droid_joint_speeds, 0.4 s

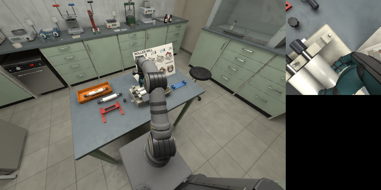R joints 23 43 8 67 -9 82 -14, 468 -149 93, -75 0 -66, 66 -1 -75, 47, tips 13 8 104, 18 68 106, 3 68 105. Torso joints 514. Base. Head -29 50. Camera 7 121 642, 56 -32 -76, -49 -87 0

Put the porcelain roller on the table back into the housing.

[0.03, -0.24, 0.05, -0.05, 0.09, -0.01, -0.02, 0.43, 0.000, 0.004, 0.000, 0.000, 0.000, 0.000, 0.000, 0.000, 0.000, 0.000, 0.000, 0.000, 0.000, 0.00, 0.00]
